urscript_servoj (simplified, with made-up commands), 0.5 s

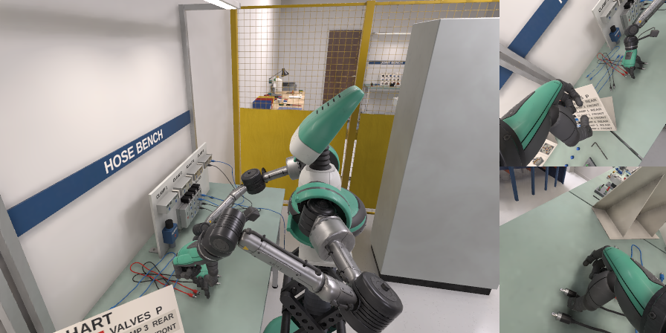R joints 72 1 -96 63 -72 50 139, 393 175 20, -21 -1 -98, -6 100 0, 49, tips 16 3 124, 15 91 125, 6 44 74, -10 40 66, -21 39 60. L joints 103 115 -68 111 114 -88 -23, 290 482 381, 0 0 -100, -91 42 0, 10, tips 17 -29 107, 18 -65 108, 6 -44 74, -10 -40 66, -21 -39 60. Torso joints 337. Base. Camera 77 950 886, 18 -90 -40, -98 -20 -1
right: servoj([1.2494, 0.0193, -1.6831, 1.0926, -1.2502, 0.8800, 2.4234])
right: rq_move(124)
right: set_thumb([0.016, 0.003, 0.124])
right: set_index([0.015, 0.091, 0.125])
right: set_middle([0.006, 0.044, 0.074])
right: set_ring([-0.010, 0.040, 0.066])
right: set_little([-0.021, 0.039, 0.060])
left: servoj([1.8041, 2.0027, -1.1902, 1.9333, 1.9877, -1.5275, -0.4072])
left: rq_move(229)
left: set_thumb([0.017, -0.029, 0.107])
left: set_index([0.018, -0.065, 0.108])
left: set_middle([0.006, -0.044, 0.074])
left: set_ring([-0.010, -0.040, 0.066])
left: set_little([-0.021, -0.039, 0.060])
set_torso([0.337])
set_base([0.000, 0.000, 0.0000])

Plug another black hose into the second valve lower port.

right: servoj([1.2227, -0.0010, -1.6867, 1.0486, -1.2494, 0.8722, 2.3920])
right: rq_move(168)
right: set_thumb([0.016, 0.019, 0.122])
right: set_index([0.016, 0.076, 0.124])
right: set_middle([0.006, 0.044, 0.072])
right: set_ring([-0.010, 0.040, 0.065])
right: set_little([-0.021, 0.039, 0.059])
left: servoj([1.8032, 2.0011, -1.1918, 1.9305, 1.9868, -1.5265, -0.4089])
left: set_thumb([0.017, -0.029, 0.106])
left: set_index([0.017, -0.065, 0.108])
left: set_middle([0.006, -0.044, 0.075])
left: set_ring([-0.011, -0.040, 0.066])
left: set_little([-0.021, -0.040, 0.059])
